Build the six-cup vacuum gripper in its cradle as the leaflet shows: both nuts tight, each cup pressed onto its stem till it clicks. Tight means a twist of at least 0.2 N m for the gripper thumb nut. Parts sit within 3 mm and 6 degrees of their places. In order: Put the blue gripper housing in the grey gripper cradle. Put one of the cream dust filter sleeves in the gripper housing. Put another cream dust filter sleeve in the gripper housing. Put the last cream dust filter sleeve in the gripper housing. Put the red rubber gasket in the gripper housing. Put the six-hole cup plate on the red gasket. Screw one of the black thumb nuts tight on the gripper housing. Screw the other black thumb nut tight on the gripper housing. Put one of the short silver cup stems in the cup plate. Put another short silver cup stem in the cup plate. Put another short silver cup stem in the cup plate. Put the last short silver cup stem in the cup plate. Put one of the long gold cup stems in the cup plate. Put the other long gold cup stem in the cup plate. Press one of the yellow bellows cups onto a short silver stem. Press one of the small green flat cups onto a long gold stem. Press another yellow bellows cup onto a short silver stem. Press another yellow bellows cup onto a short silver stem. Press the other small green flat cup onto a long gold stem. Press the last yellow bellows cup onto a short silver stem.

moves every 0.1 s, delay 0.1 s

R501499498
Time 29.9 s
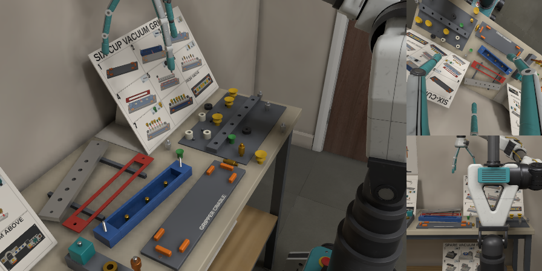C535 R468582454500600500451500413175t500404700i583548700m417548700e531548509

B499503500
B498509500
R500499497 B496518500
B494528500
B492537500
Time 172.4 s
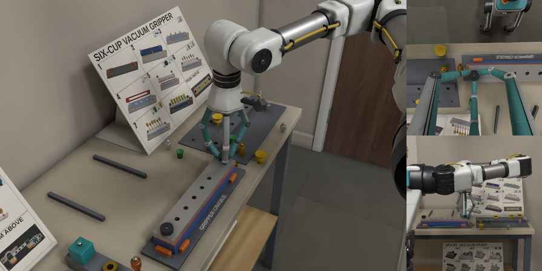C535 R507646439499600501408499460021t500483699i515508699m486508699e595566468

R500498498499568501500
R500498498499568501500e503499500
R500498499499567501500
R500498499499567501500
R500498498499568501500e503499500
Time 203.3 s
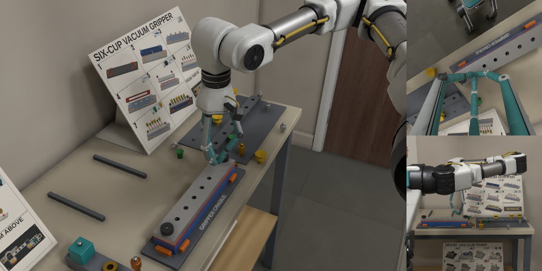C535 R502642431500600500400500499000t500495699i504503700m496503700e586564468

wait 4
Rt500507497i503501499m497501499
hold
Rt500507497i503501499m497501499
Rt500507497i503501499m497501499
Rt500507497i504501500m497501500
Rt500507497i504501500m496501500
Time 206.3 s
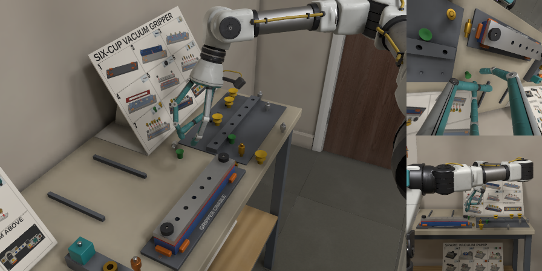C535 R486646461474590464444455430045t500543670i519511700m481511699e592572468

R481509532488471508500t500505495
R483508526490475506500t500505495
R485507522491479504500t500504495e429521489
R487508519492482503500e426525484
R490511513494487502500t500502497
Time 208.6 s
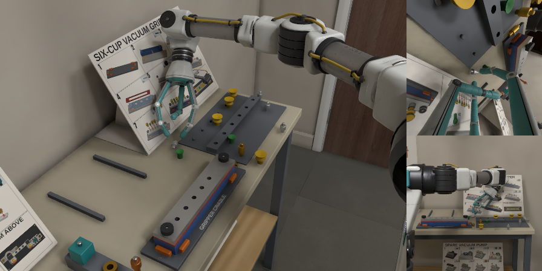C535 R476655475490575434488434426052t500553655i519511700m481511699e552583462

R501514492
R501508494
hold
hold
hold
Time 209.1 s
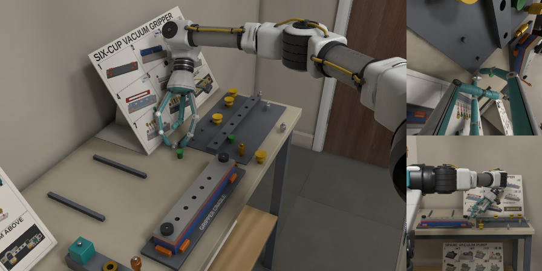C535 R476661473489575434487433426052t500553655i519511700m481511699e554586463

Ri495497501m504497501
Ri492496499m507496500
Ri492495498m507496499
Ri491495497m508495498
Ri491495497m509495497
Ri491496497m509496497
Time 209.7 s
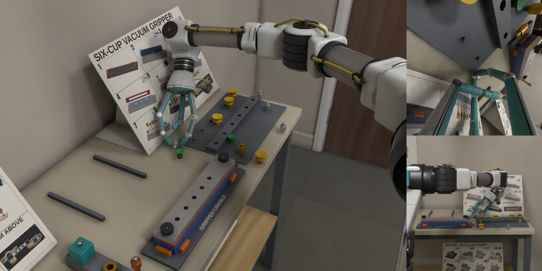C535 R476661473489575434487433426042t500553655i512506699m486506699e554586463

Rm509498497
hold
Rm508499498
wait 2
R500487498
R499477498503500500500
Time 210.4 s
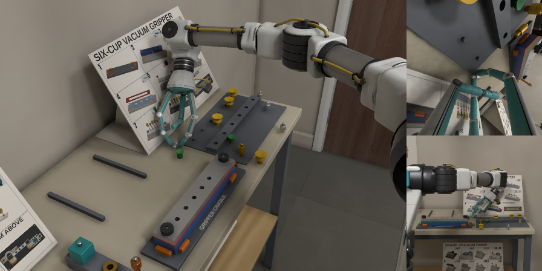C535 R476661473489575434487433426041t500553655i512505699m486506699e554586463

R498474495511501498500e517480507
R497480490521501497500e526476510
R496485486528502495500e530473508
R495487483534502494500e524474505
R494488480539502493500e512475502
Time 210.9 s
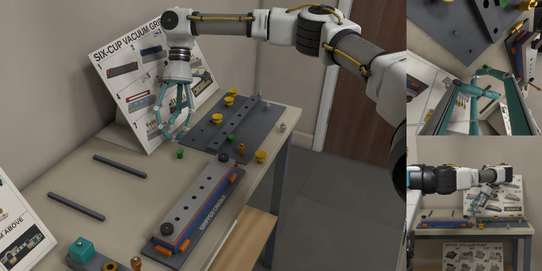C535 R475653472492590456483456412041t500553655i512504698m486506699e566575466

R493489478542502493500
R491491476542502492500
R491493476542502492500
R491496477543502491500e455488485
R491498478543502491500e442491478
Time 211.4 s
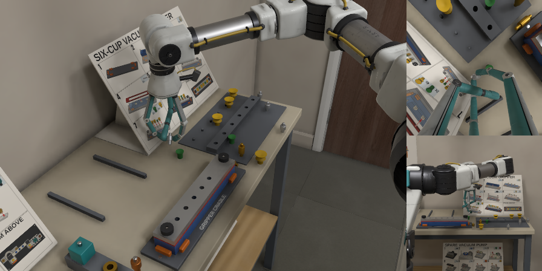C535 R472651467505598519479519404041t500553655i512504698m487506699e557567464

R491499478543502491500
R491502478541502491500
R491506479536502492500
R493511484524501495500
R496514490
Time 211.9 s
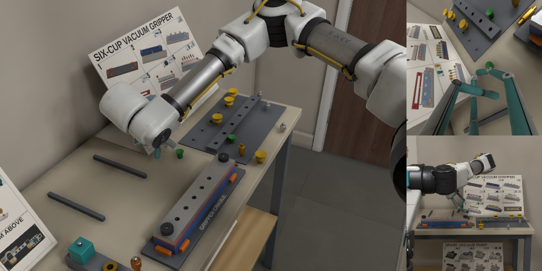C535 R469650462518568571483573434041t500553655i512504698m487506699e530569450

R500510496
hold
hold
R500499499
hold
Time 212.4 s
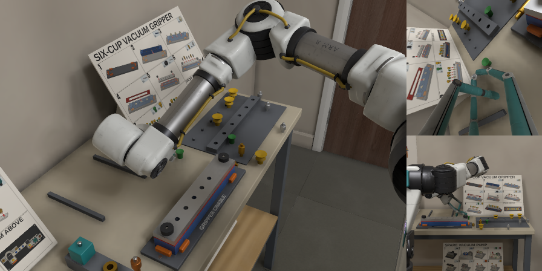C535 R468654461519564574484577438041t500553655i512504698m487506699e528571449

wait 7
R500499499
hold
hold
hold
R500499499500500501500
R501500498499500505500
R502502498498500508500
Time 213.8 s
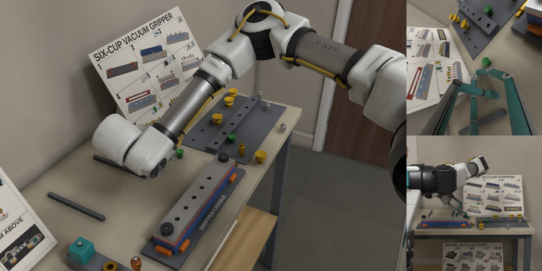C535 R468654461518564574483577438041t500553655i512504698m487506699e528571449

R503503498497500509500
R502503498498500506500
R501502498
R500502498500500501500
hold
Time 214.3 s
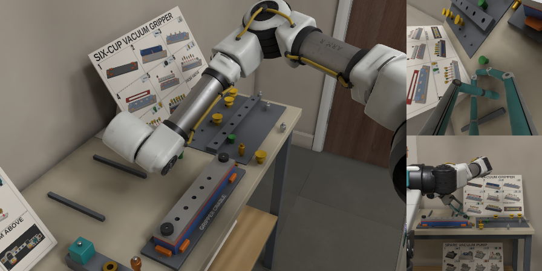C535 R468656460512568573476573436041t500553655i512504698m487506699e532571452

hold
hold
Ri505503500m495503500
Ri504502499m496503499
Ri504502499m496502499
Ri506504500m495503500
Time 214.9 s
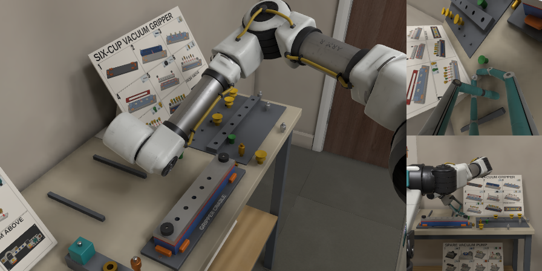C535 R468656460512568573476573436045t500553655i515505698m484508699e532572452

Ri504505501m497502501
Rm499502501
Ri500502502
Ri500501501
hold
hold
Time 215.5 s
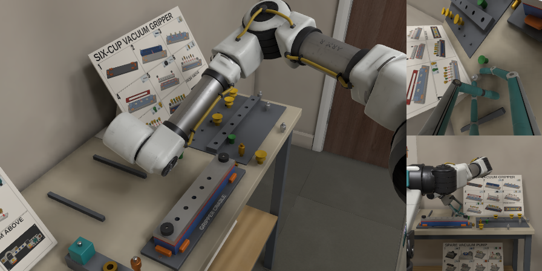C535 R468656460512568573476573436053t500553655i519511699m480511699e532572452

R500490496e499493499
R500481493499500500500
R499473492495500501500
R500471493490500502500
R501472497486500502500
R501474498483500502500
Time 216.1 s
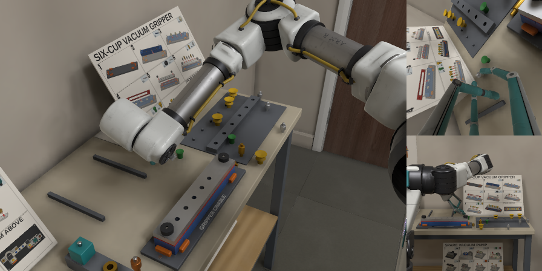C535 R468648458511573567475567430053t500553655i519511699m480511699e536565454

R500475500482500503500
R500477501482500503500
R501483501487500502500
R501490500
hold
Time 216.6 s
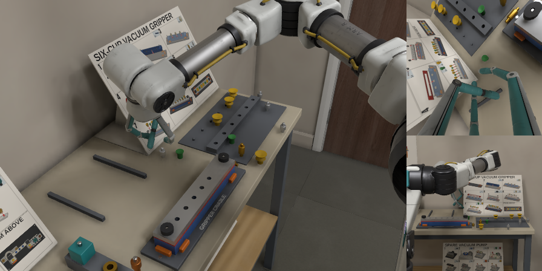C535 R468640457508588548473548416053t500553655i519511699m481511699e546562458

hold
hold
R499501501497513501500t500440542i496498500m504498500
R498504504494527502500t500433543i499499500m502499500e490503495
R498506506490540504500i499500500e489505495
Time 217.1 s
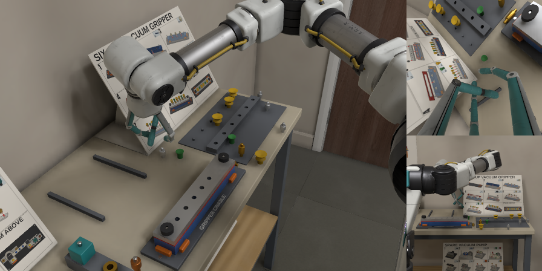C535 R468640457509588546470546417044t500542668i519511699m481511699e545562458

R498505507489547507500t500475507e492507497
R500505507489552509500e499509501
R501505507490553511500e506510505
R502505506492553512500e513509508
R502505506494553514500e523509512
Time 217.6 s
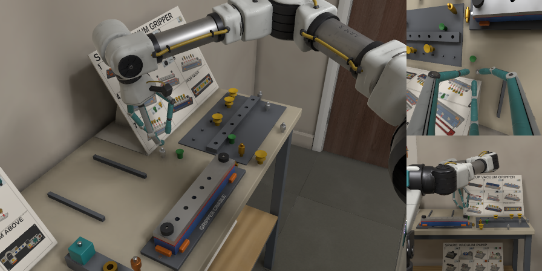C535 R468644459522596515412526460028t500480699i518511699m483510699e544565458

R503505505496553514500e528508513
R504506504498552515500e531507514
R504506502500549514500
R504507500502544512500
R502506499501529508500
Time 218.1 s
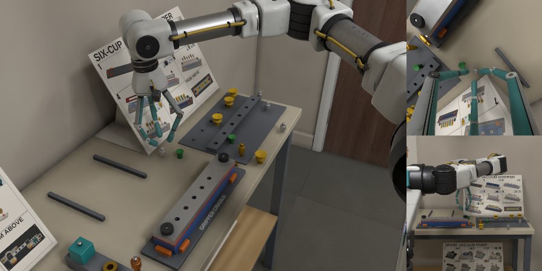C535 R468647460505600500407505535028t500479699i518511699m483510699e558568464

R500504498501514504500
R500502498
hold
hold
R500499499500500500500
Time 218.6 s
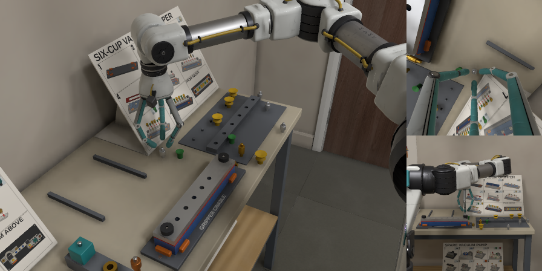C535 R468649460500600500415500552028t500479699i518511699m483510699e560569465

hold
hold
hold
R500507498
R499514497
R499518497
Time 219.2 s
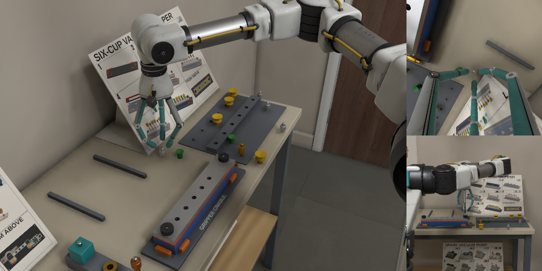C535 R468650460500600500415500552028t500479699i518511699m483510699e560569465

R500514498
R501508499
hold
hold
hold
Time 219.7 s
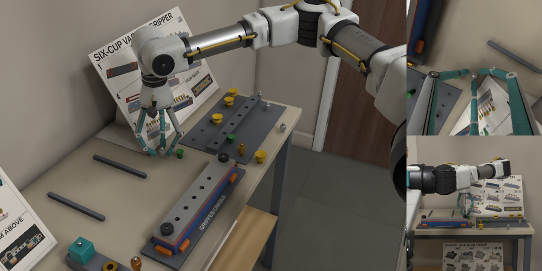C535 R467656460500600500415500552028t500479699i518511699m483510699e559572465

hold
Rt500504500i496497500m504498500
hold
Rt500504500i496497500
Rt500504500i496498500m504498500
Rt500504500i496498500
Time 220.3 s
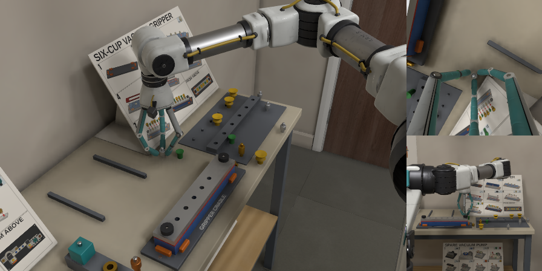C535 R468656460500600500415500552019t500484699i513508699m486508699e559572465

Rt500504500i496498500m503498500
Rt500499500i499500500m500499500
Rt500504499i494497498m506496498
Rt500508497i489494496m511494496
Rt500510497i488493495m513493495
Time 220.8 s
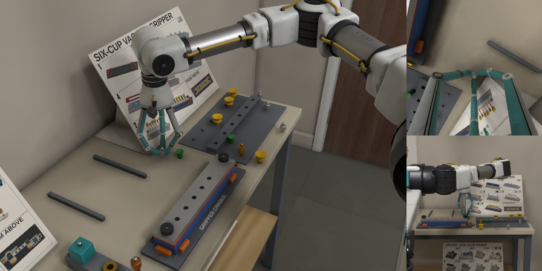C535 R467656460500600500415500552014t500486699i511506700m488506699e559572465

hold
hold
R503489497500497500500
R507480493500494500500
R518473484500489500500e518489504
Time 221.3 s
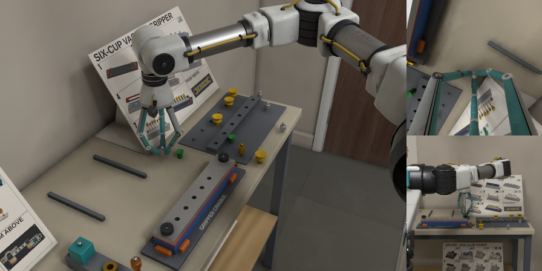C535 R468653459500600500413500550012t500487699i510506699m489507699e560571465

R530473475500485500500e527489506
R539476467500483500500e534491507
R544479464500482500500e535494506
R546482462500481499500e535495505
R546482462500481499500
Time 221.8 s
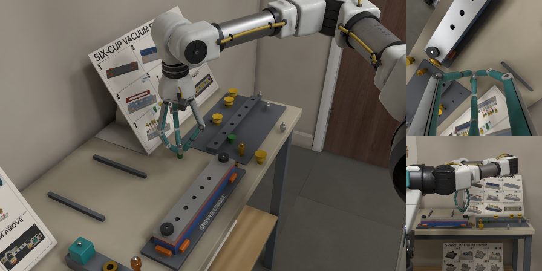C535 R484643446499600501403499526012t500487699i510506699m489507699e575567467

R545485463500481499500
R542488466499482499500
R533496472499485499500
R522504481500490499500
R511507489500494499500
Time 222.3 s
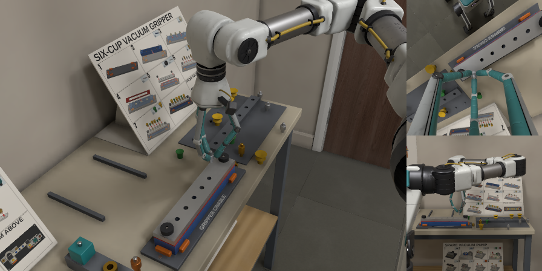C535 R500639433499600501400499502012t500487699i510506699m489507699e585567468

R505505495
R502502498
hold
R500500499
hold
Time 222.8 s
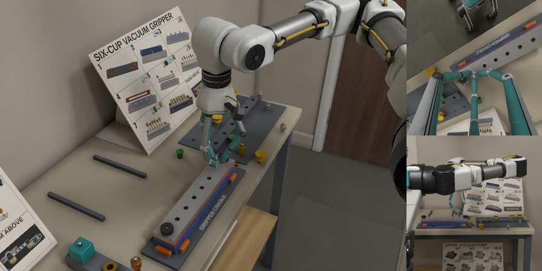C535 R502642431500600500400500499012t500487699i510506699m489507699e586568468

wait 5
R501499498
R501501498499500501500
R501502498498500501500
R501502498
R500502498
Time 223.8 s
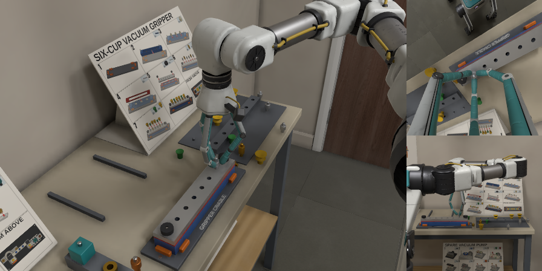C535 R502642431499600499400499499012t500487699i510506699m489507699e587568468

R500503499
R500504499
R501504499
R500504498
R500504498
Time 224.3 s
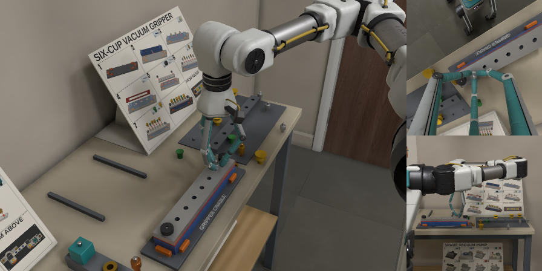C535 R502645431499600498400499499012t500487699i510506699m489507699e587569468

R500503499
hold
Ri490493495
hold
hold
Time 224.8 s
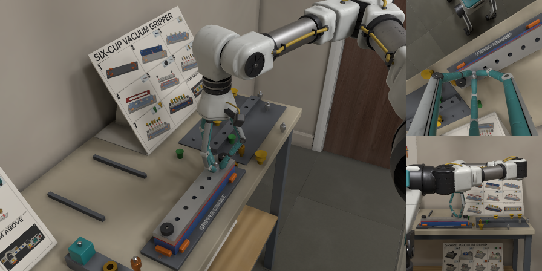C535 R502646431499600499400499499012t500487699i510506699m489507699e587570468

Rt500504499i495497498m506496498
Rt500501500i500500501m500500501
Rt500499500i501501500m499500500
Rt500498500i501501500m499501500
Rt500498499i501501499m498501499
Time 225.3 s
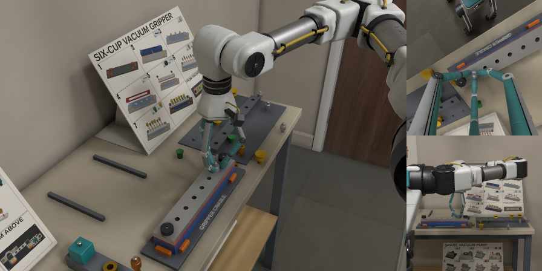C535 R502646431499600499400499499017t500485699i512507699m487508699e587570468

Rt500497500i502501500m498501500
Rt500496500i505503500m496502500
hold
hold
Rt500499500
R501493499m499500500
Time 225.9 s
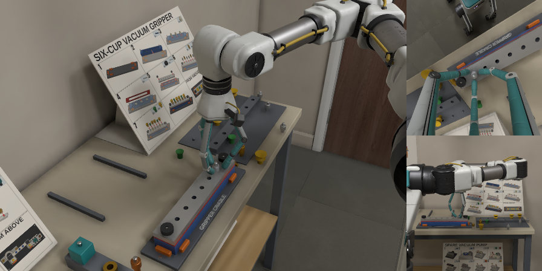C535 R502646431499600498400499499026t500481699i517510699m483510699e587570468

R502482500e504492499
R510475509
R523476523
R535485536
R542495543
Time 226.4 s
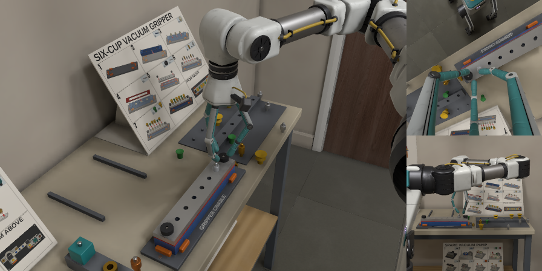C535 R507638436499600499400499499027t500480699i517510699m483510700e592568468

R544503546501500499500
R544507547
R544509547
R545509547
R545508547
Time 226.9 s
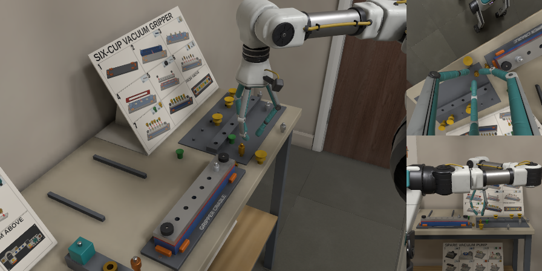C535 R527641457499600499400499499027t500480699i517510699m483510700e617574464

R544508547
R543508547
R543509545
R538509539502500499500
R529510529
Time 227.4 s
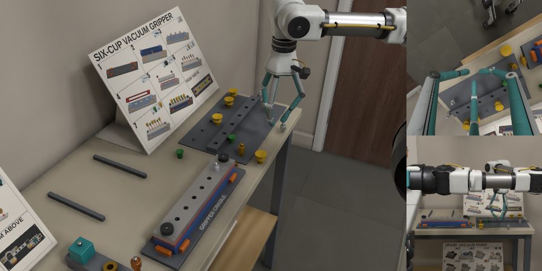C535 R548646480499600499400499499027t500480699i517510699m483510700e637578454

R518509518
R509507508
R503504502
hold
R500500499
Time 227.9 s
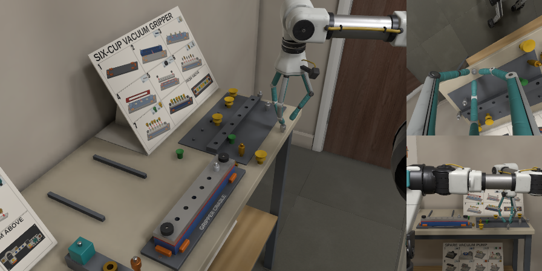C535 R553649486500600500400500499027t500480699i517510699m483510700e639579453

hold
R500499498
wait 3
R500506499
R500514499
R500517499
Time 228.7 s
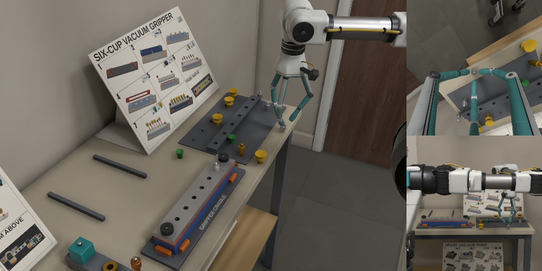C535 R553652485500600500400500499027t500480699i517510699m483510700e639579453

R500514498
R500508498
hold
hold
hold
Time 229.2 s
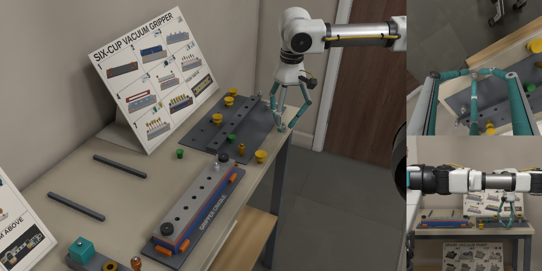C535 R553656485500600500400500499027t500480699i517510699m483510700e639579453

Rt500502500i498499500m503499500
Rt500504500i496498500m504498500
Rm504498500
Rt500504500i496498500m504497500
Rt500504500i496498500m504497500
Rt500504500i496498500m504497500
Rt500499500i500499500m501500500
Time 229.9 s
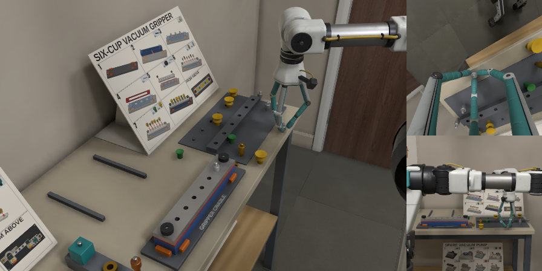C535 R553656485500600500400500499015t500486699i512507700m488507700e639579453

Rt500503499i495496498m506497498
Rt500508497i490494495m511494495
Rt500510497i488494495m512493495
hold
hold
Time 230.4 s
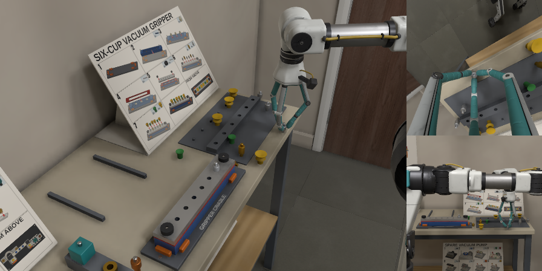C535 R553656485500600500400500499012t500487699i511506699m490506699e639579453

R497490494
R491482488i489493496
R480477475
R471478463
R464480455
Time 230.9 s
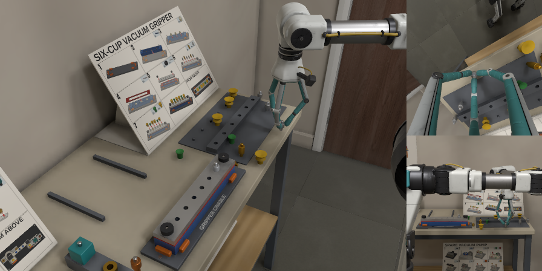C535 R549651482500600500400500499012t500487699i511506699m490506699e638578454

R461482452
R460483451499501500500
R460483451
R460483450
R460483450e454492515
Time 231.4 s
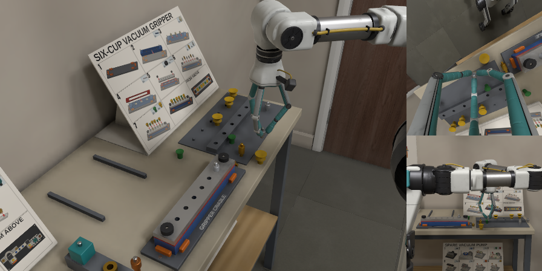C535 R530643459500600500400500500012t500487699i511506699m490506699e620576463

R460483450e453489514
R460483451
R460483451
R460483450
R460484450
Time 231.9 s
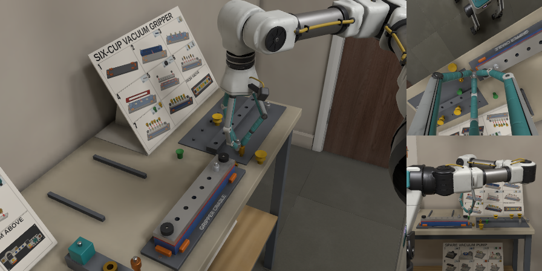C535 R512636438500600500400500500012t500487699i511506699m490506699e595570468

R460487451
R463498454
R468510459e454498495
R479521472
R490524485
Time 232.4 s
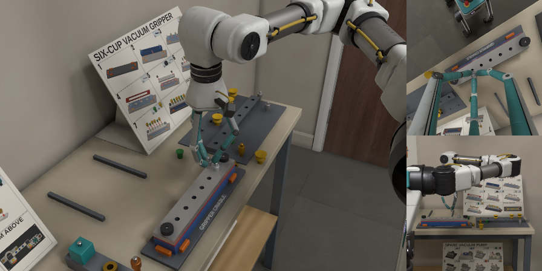C535 R495635418501600500400501500012t500487699i511506699m490506699e570567467

R498519495
R500510499
R500503499
hold
R501500499
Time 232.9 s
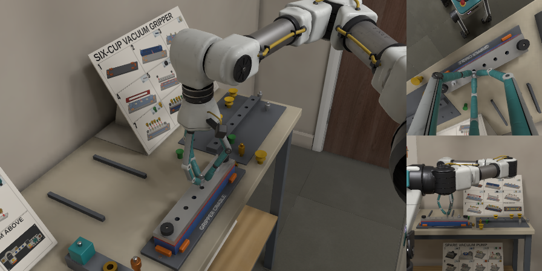C535 R493641416500600500400500500012t500487699i511506699m490506699e570570467

R501499499
hold
hold
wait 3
R500500499499500500500
R500501499498500499500
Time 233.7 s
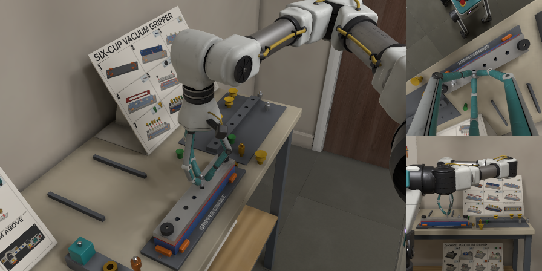C535 R494642416500600500400500500012t500487699i511506699m490506699e570570467

R500502499498500499500
R500502499
R500502499499500500500
R501503499
R501504499
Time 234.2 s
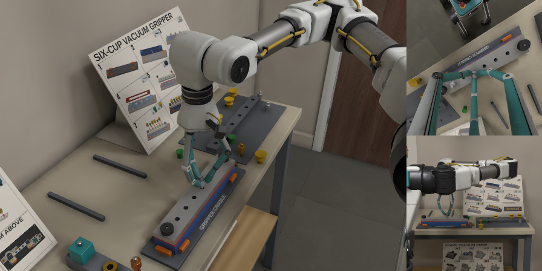C535 R493643416501600497400501500012t500487699i511506699m490506699e570571467

R501504499
R500504499i489494496m510493496
R500505499
hold
hold
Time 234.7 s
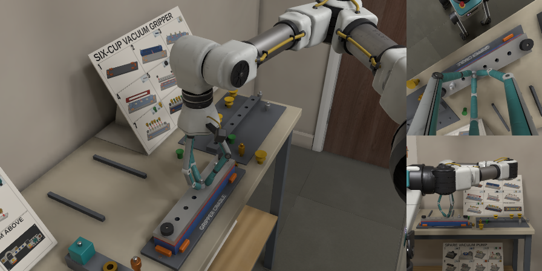C535 R493645416501600497400501500012t500487699i511506699m490505699e570572467

R500500498
hold
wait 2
Rt500504498i495497498m505497498
Rt500499500i500500501m501500500
Ri501500500m499500500
